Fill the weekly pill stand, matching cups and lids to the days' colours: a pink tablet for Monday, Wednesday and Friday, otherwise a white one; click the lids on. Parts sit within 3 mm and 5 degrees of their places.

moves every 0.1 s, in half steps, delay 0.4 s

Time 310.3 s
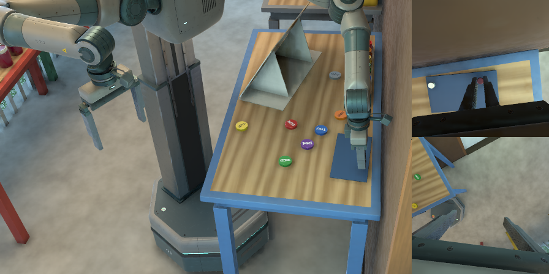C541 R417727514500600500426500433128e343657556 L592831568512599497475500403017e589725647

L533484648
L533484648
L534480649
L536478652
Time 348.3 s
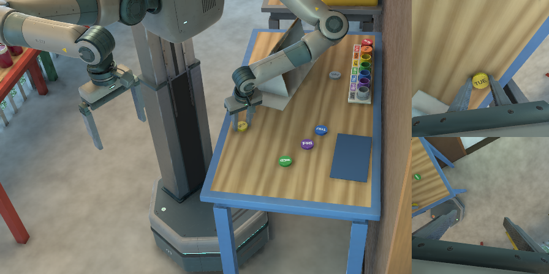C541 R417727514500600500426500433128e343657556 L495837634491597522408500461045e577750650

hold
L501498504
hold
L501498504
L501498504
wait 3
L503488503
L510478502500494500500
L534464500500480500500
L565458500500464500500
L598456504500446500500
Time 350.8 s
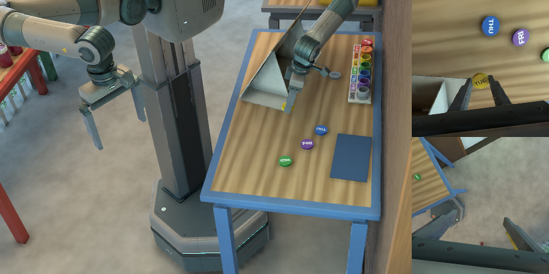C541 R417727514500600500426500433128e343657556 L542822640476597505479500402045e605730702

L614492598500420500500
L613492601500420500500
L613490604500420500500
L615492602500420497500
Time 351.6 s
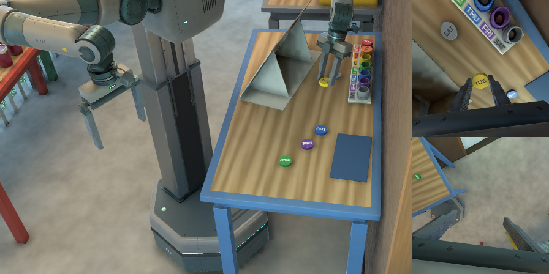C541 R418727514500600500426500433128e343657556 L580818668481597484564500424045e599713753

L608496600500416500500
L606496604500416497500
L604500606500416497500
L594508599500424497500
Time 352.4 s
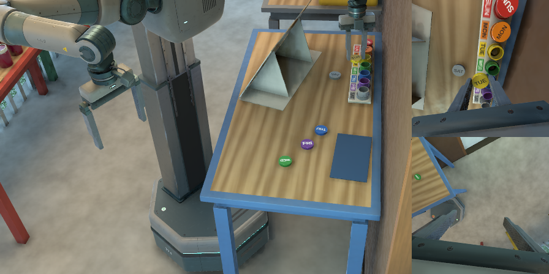C541 R418727514500600500426500433128e343657556 L615818700501597476600500505045e586698775

hold
hold
hold
hold
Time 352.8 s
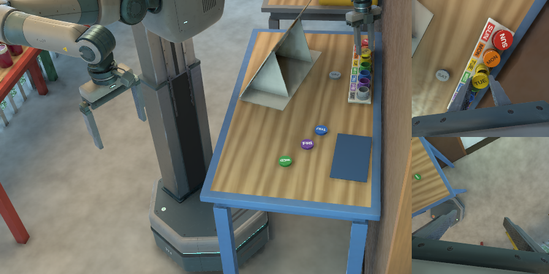C541 R418727514500600500426500433128e343657556 L626821711508597477594501535045e585697777

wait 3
L499498498
L497498497
L497498497498498501500
hold
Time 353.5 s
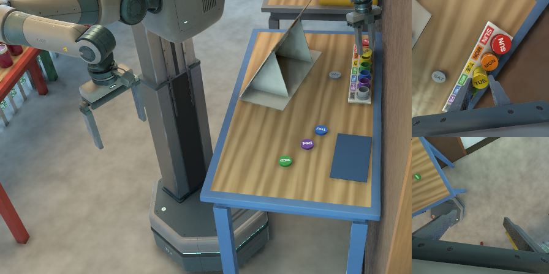C541 R418727514500600500426500433128e343657556 L627822713509597478593500538045e585697777

hold
hold
hold
L501504502
L501510502
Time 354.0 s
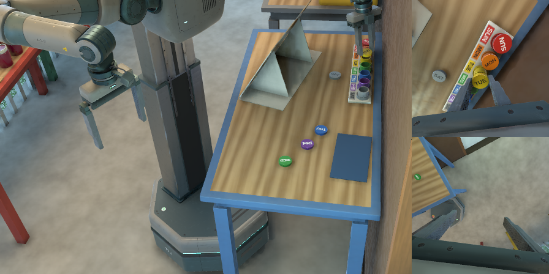C541 R418727514500600500426500433128e343657556 L627822712509597478592500538045e585697776

L501518502
L501522502
L500522500
L499520498
L498518501
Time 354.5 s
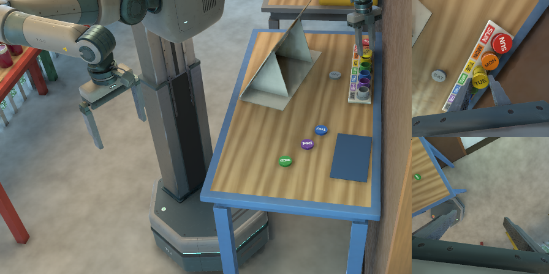C541 R418727514500600500426500433128e343657556 L627822712509597478592501539045e586698776

L498514501
L498512501
hold
L500502503
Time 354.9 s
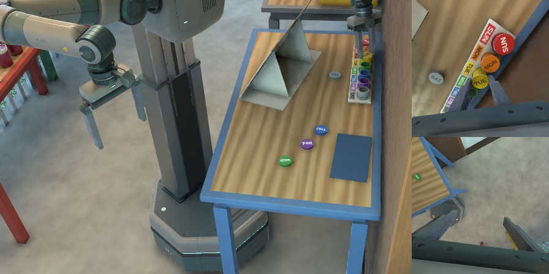C541 R418727514500600500426500433128e343657556 L627826712509597478592501539045e587700775

L500496503502500499514
hold
L498494501
hold
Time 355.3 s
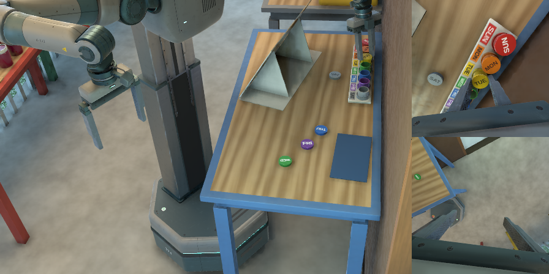C541 R417727514500600500426500433128e343657556 L627828712509597477592500539045e587700774

hold
hold
L498498501
hold
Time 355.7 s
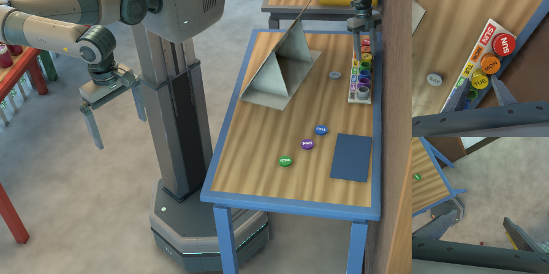C541 R418727514500600500426500433128e343657556 L628828712509597478592500539059e587700774

hold
L497486500
L493472495500502500500
L482456479504504502500
L465452459508508504500
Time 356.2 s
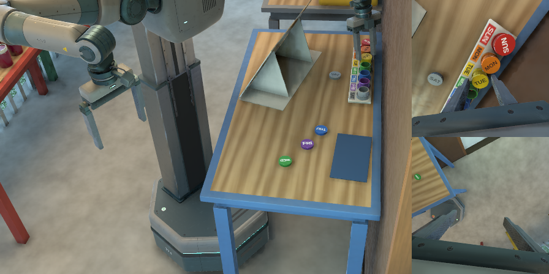C541 R418727514500600500426500433128e343657556 L627827712509597478592500539059e587700774

L443460433512512505500
L428472411518518506500
L417484398519520507500
L412492391521520506500
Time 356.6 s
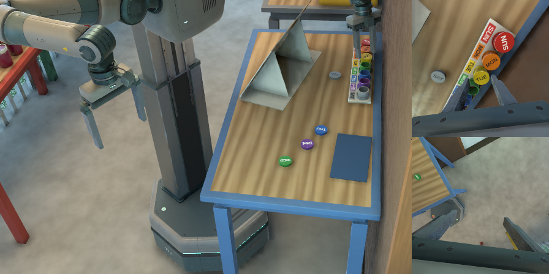C541 R418727514500600500426500433128e343657556 L626823710509597479593500538059e586699775

L404502385519520505500
L401508379518522503500
L405510374515522503500e551576384
L410510374515520503500e548576371
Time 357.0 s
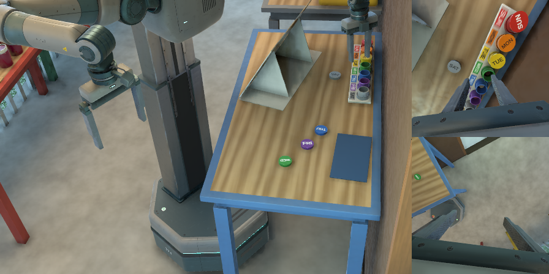C541 R418727514500600500426500433128e343657556 L615819696504599487596500529059e589702771

L410512377514518501500e543572362
L408514378513518503500
L407514380511516501500
L406510378511514501500
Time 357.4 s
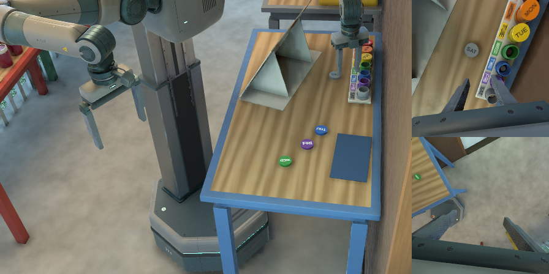C541 R418727514500600500426500433128e343657556 L600820677501600497598500518059e597713757

L403508381511512501500
L403506381510510499500e499558337
L407506383510508499500e489552337
L411508384508506501500e480546339
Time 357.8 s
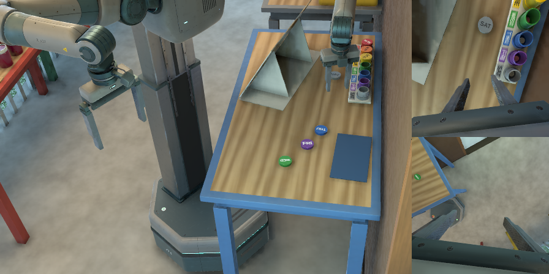C541 R418727514500600500426500433128e343657556 L586823657500600504600500508059e603724735

L411510387508504501500
L413508387508502501500
L412506386507502499500
L411506387507502499500
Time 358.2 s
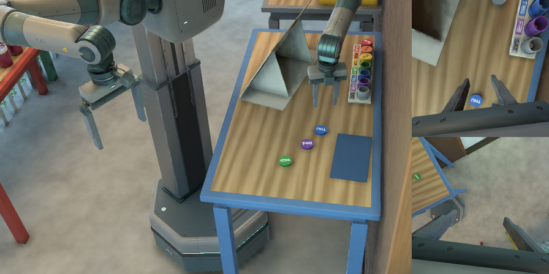C541 R418727514500600500426500433128e343657556 L571824638500599510600500503059e604734710

L406508385507502499500
L405510384507502499500
L402510384507502499500
L402510384507500499500
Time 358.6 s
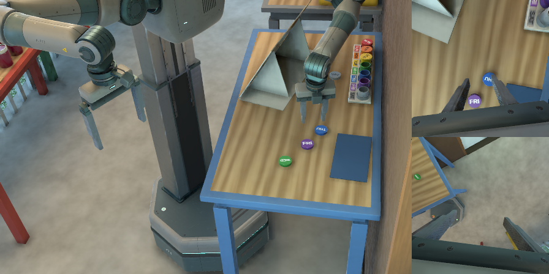C541 R417727514500600500426500433128e343657556 L558826619500599515600500501059e599741685

L412512391506500500500
L425516404506500500500
L447520430
L466520456
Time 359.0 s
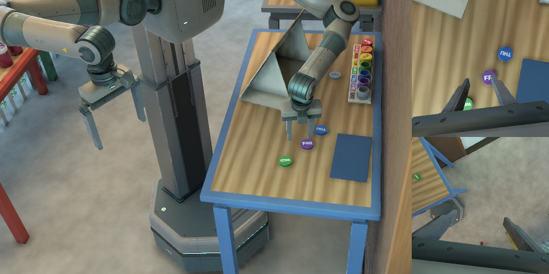C541 R417727514500600500426500433128e343657556 L543828600500598520600500500059e587746661

L482516479
hold
hold
hold
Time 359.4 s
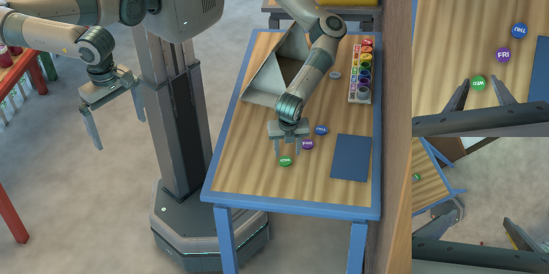C541 R417727514500600500426500433128e343657556 L531831585500597524600500500059e573748643

hold
hold
hold
L501498504
